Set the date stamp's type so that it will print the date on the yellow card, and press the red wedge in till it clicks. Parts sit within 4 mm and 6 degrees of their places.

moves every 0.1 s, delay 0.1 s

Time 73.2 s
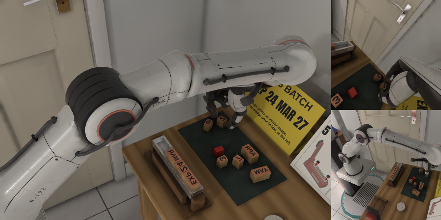C545 R543685426500600499433501574021t522536677i522595678m509562605r486557594l470555584e481605356

Rt500503499i500497499m500501500r500501500l501500500
Rt500499501i500501501m500500501r500500501l500500501
Rt500501500i500499500
Rt500504499i500495499m500500498r500500498l500500498
Rt500501500i499500500m500500501r499500500l501500500
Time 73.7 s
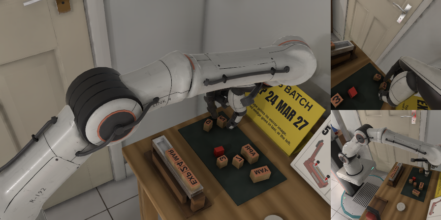C545 R543685426500600499433501574016t521540676i522593678m509561605r486557594l470555585e481605356

Rm500500501
Rr500500501l500500501
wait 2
Rt500505500i500494500
hold
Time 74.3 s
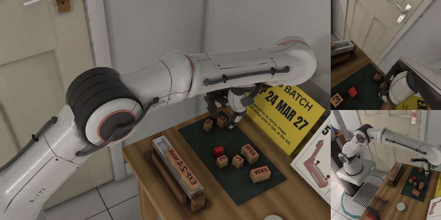C545 R543685426500600499433501574016t521540677i521593678m509561605r486557594l469555585e481605356

Rt500505500i501494500
Rt500504500i501494500
Rt500504500i501494500
Rt500501500i500497499
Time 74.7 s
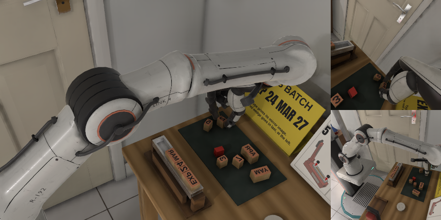C545 R543685426500600499433501574007t521546677i522586679m509561606r486557594l469555585e481605356

Rt500504499i500495498m500500498r500500498l501500499
Rt501508497i501491497m500499495r500500496l501501496
Rt501510497i502491497r500500496
Rt501511497i502489497m500500495r500500496l501501496
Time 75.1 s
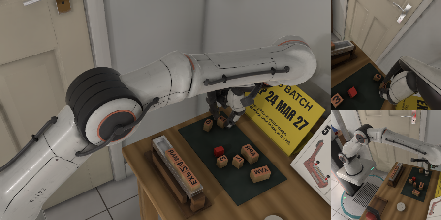C545 R543685426500600499433501574006t521546676i522585678m509561602r486557591l470556582e481605356

Rm500500495r500500496l501501497
Ri501490497r500500496l501501497
Rm500500496r500501496l500501497
R499497499m500500496r500501496l500501497
